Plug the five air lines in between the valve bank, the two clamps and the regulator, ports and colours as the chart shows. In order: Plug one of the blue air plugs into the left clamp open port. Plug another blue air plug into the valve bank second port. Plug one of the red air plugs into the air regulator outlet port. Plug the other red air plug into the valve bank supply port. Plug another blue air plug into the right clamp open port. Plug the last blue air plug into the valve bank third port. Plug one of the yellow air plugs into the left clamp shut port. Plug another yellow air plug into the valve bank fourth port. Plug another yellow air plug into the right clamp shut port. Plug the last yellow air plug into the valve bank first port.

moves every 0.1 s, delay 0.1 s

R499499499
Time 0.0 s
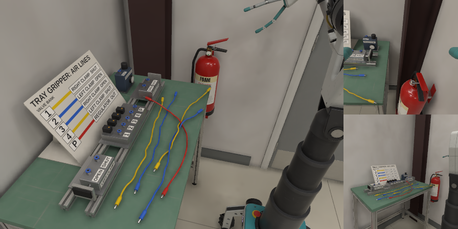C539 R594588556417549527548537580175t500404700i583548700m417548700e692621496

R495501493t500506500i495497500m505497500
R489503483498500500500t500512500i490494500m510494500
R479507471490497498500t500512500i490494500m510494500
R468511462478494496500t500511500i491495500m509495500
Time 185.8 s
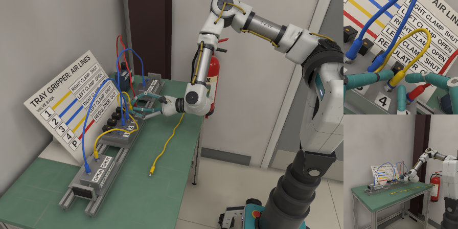C539 R462659465407526525523486596025t500477699i513511698m487510698e551568495

R506498497t500502500i504500501m494501501
R516495494i502500501m493501501
R524492491501503498500m493501501
R526489488501508495500m494501501
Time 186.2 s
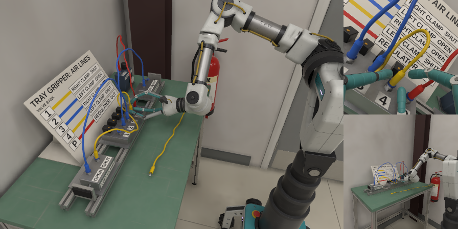C539 R463659464407526525522486596029t500478699i518511699m484511699e552568495

R521487487502515490500m500501500e496486479
R513487488501520485500m502500500
R507487491500522480500
R505488495497522475500m502499500
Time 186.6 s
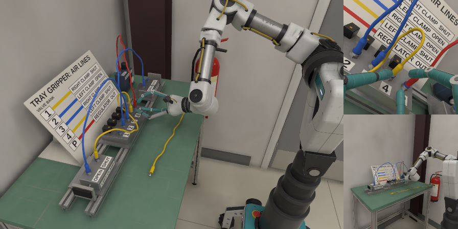C539 R471656462413533537533482593032t500478699i519511699m480512700e551564490

R507489501495519471500
R512489509492513467500
R517491517491506466500
R522493524490500466500
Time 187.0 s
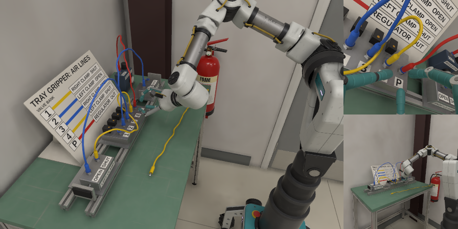C539 R474655463438558553546473584031t500478699i518511699m481511700e552560489

R525496528489494468500
R528497531489490470500
R531499534490486472500
R533501536491484473500
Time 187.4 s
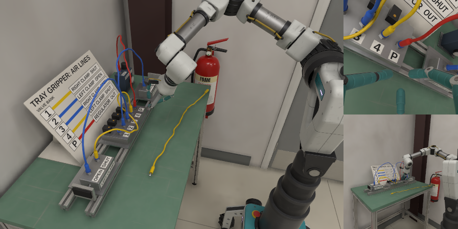C539 R483655471463582543532468589030t500478699i518511699m481511700e560559505

R535502537492482475500
R537503539493481476500
R540504541493479476500
R543506543493478477500e535515537
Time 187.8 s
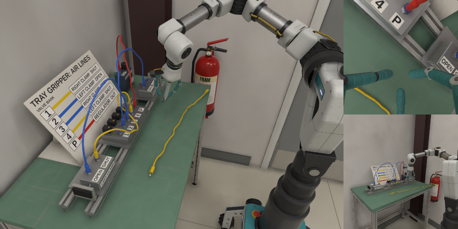C539 R497656484484595528502472596030t500478699i518511699m481511700e574565524

R545507545494476478500
R547508547495475479500
R549509548496474479500
R551511550496473480500
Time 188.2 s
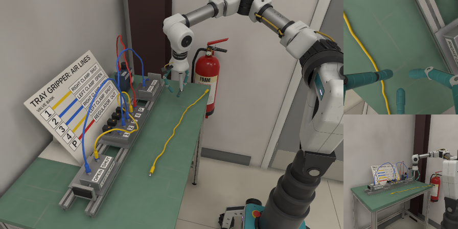C539 R511659497499598520474480594030t500478699i518511699m481511700e583568532

R553513551497471480500
R554514552498469481500e539512523
R554515551499468482500
R552517548500467483500
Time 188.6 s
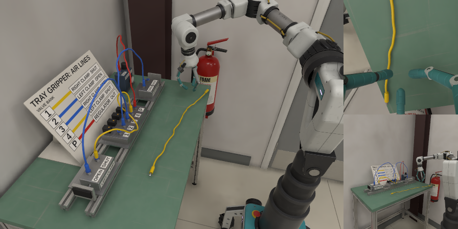C539 R531664517516597519438495579030t500478699i518511699m481511700e599574543

R545520541501470486500
R535521531501477489500
R522517519501485493500
R512510509
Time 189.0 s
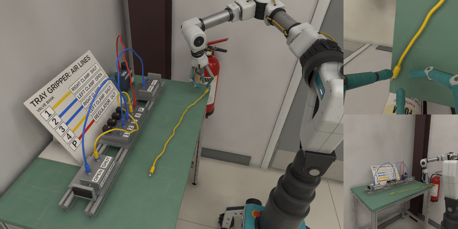C539 R546671530523594526417505555030t500478699i518511699m481511700e607578547

hold
hold
hold
R500499498501500500500
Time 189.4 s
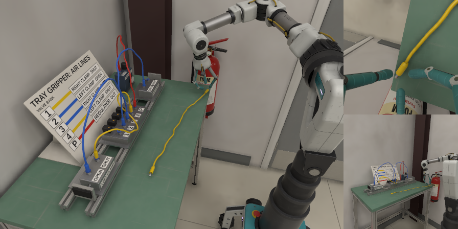C539 R548673532524593527415507552030t500478699i518511699m481511700e608578547

hold
hold
R502508500t500502500i498499500m503499500
R502516501501500499500t500503500i496497499m505497499e498513502
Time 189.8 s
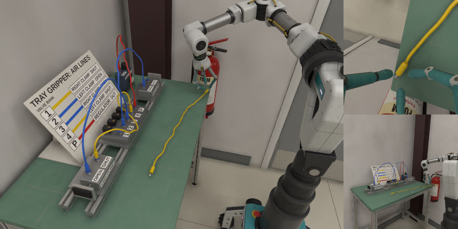C539 R547673532524593528415507552030t500478699i518511699m482511700e607578547

R502524501t500513496i484490494m517490494e496517502
R501525500t500502499i498499499m502498499
R501521499t500509498i489494497m510494497
R502516499t500494503i508505504m491505504
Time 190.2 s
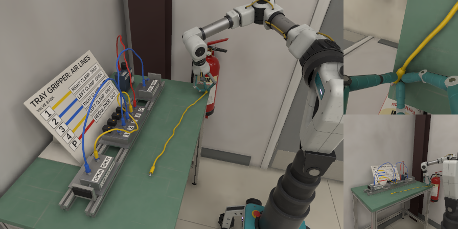C539 R548681533525593528415507552012t500485698i509506697m491505697e605583547

R501512500
Rt500497502i512504505m490505503
Rt500496502i514505505m497502500
Ri516506506
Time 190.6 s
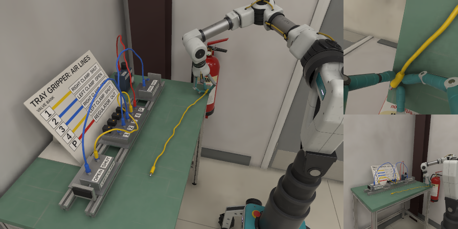C539 R548681533525592529415507552016t500484699i505506696m484509700e605583547

Ri519506506
Ri521507506
Ri507501505m504498500
Rt500498501i504500504
R502509500m504498500
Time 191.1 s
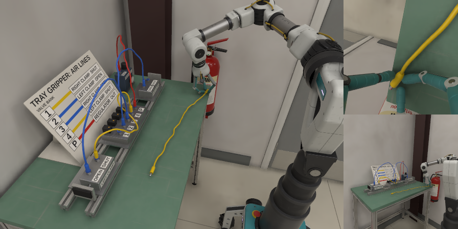C539 R548681533525593528415507552016t500483699i506505696m485509699e605583547

Ri503500503m504498500
Rt500498501i502500503m504498500
Rm504497500
Ri502499503m504497500
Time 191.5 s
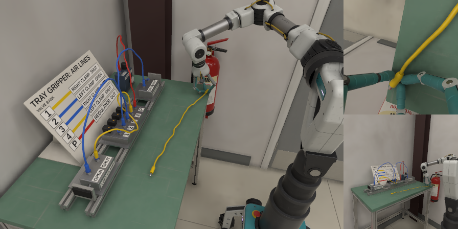C539 R547681533525593528415508551011t500482699i504504696m490506699e605583547

Rm504497500
Rt500498501i502499503m505497500
Ri502499503
Rt500498501i501499503m502500500
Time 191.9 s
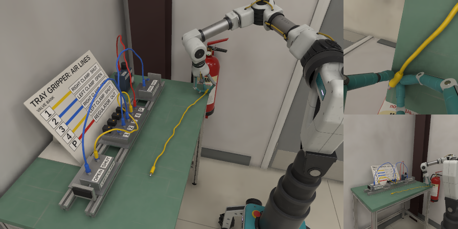C539 R547681533525593529415507551009t500481699i502503697m492504700e605583547

Ri501498502m502500499
R504509500500500500500t500503500i499497500m509496497
Rt500515495i485489492m523488489
Rt500526490i473482483m536480479
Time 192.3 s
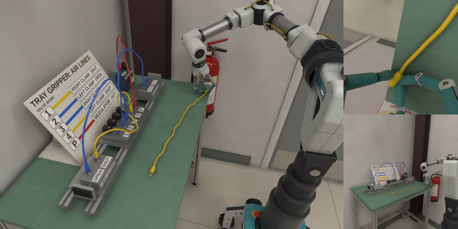C539 R547681533525592529414507551008t500481699i501503697m492504700e605583547

Rt500530488i468479479m540478476
Ri469480480
Rt500528489i470480481
hold
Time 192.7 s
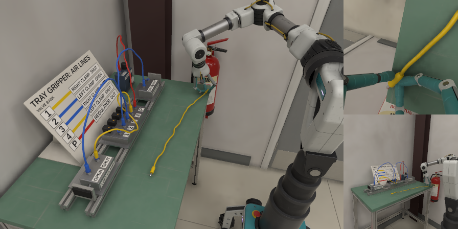C539 R548682533525592529414507551005t500483697i499503696m493502699e605583547

hold
R500496499500502502500
R495483497500506505500
R486463492501515512500
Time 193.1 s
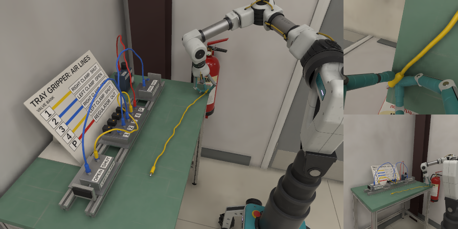C539 R547681533524593528415506553005t500483697i499503696m493502699e605583547

R476444486503523519500t500524491i474481484m536482480
R467435481504529525500t500518494i480485489m529486485e509480499
R460435479505531528500e503476496
R456440477506531530500m529485486
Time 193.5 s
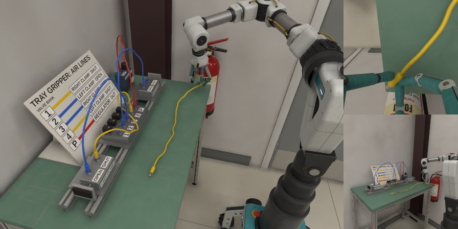C539 R536663528509596527435485574006t500483697i500503696m493502699e608577547

R454447477507530531500
R452457479508527533500
R451467482509525534500
R451480486508521536500
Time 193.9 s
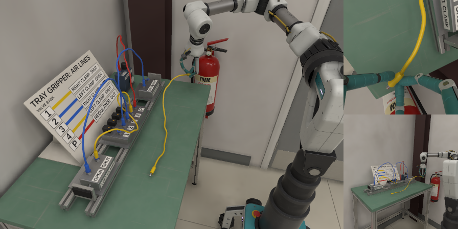C539 R521649523488593534467464587006t500483697i500503697m493502699e605571545

R452490490507518538500
R452501496505514541500
R452508500502511543500t500522492i476483486m532483482e497514503
R453512505498508544500t500525491i472481483m536481479
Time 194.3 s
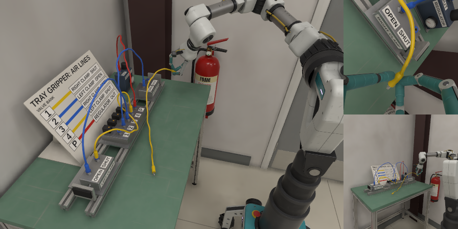C539 R501645521455576547508451587005t500483697i500503697m493502699e600571543

R454513509494507544500t500528489i469479480m539479476
R455512512490506543500
R456510513488506541500
R461509513488505533500
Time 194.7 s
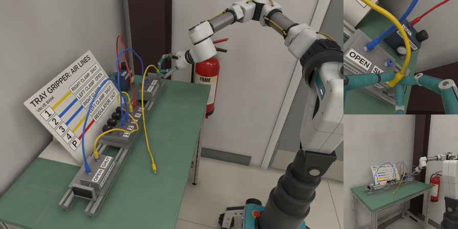C539 R483648525428552547535470588005t500483697i500503696m494502699e600580545

R468509512490504525500
R479507509494502515500
Rt500524491i473481484m535481480
Rt500518494i480485489m528485485
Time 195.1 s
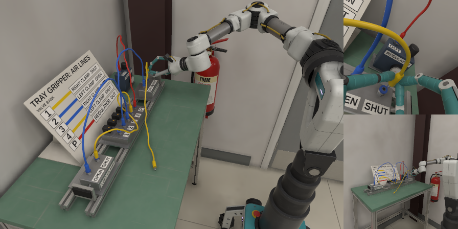C539 R474650528420539545543486589005t500483697i500503697m494502699e599587545

hold
Rt500519494
hold
hold
